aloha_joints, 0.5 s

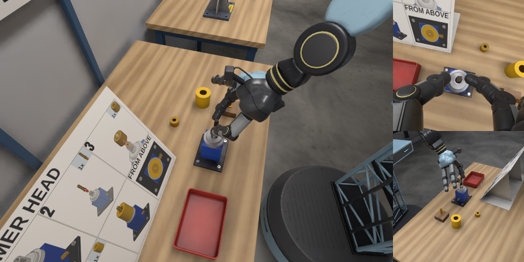R joints 30 24 31 137 41 -17 45, 650 -25 168, 57 -3 -82, -5 -100 0, 24, tips 0 -26 176, 30 125 157, 0 21 178, -30 125 157. Torso joints 516. Camera 696 323 618, 2 -57 -82, -100 -6 2
[0.520, 0.420, 0.542, 2.390, 0.712, -0.303, 0.784, 0.16, 0.000, -0.026, 0.176, 0.030, 0.125, 0.157, 0.000, 0.021, 0.178, -0.030, 0.125, 0.157, 0.516]

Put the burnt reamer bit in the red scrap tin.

[0.526, 0.434, 0.551, 2.392, 0.699, -0.319, 0.794, 0.13, 0.000, -0.022, 0.176, 0.030, 0.125, 0.156, 0.000, 0.019, 0.178, -0.030, 0.124, 0.157, 0.516]
